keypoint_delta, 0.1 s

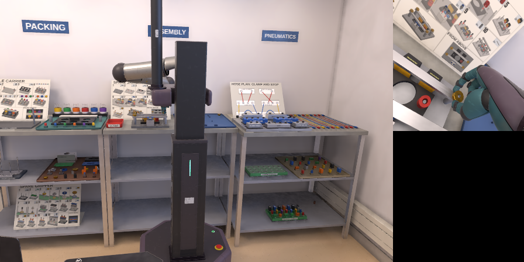R -208 389 1970, 0 100 0, -21 0 98, 5, tips 12 34 123, 22 63 124, 6 45 63, -10 43 56, -22 42 51. Base. Camera 472, 1 25 97, 100 -3 0

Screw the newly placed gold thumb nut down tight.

R501499502497499506503499496t508535482i499470485m500500500r500499500l500500500 B500500500
